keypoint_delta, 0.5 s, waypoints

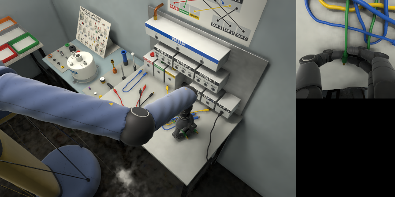R 144 1158 594, 5 100 -7, 84 0 55, 11, tips 0 -20 159, 15 13 160, -15 16 161. Base. Camera 1961, -5 80 60, 100 6 0

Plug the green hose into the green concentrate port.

R500501500505500502497500497t500502499i500496499m500499499 B500500500
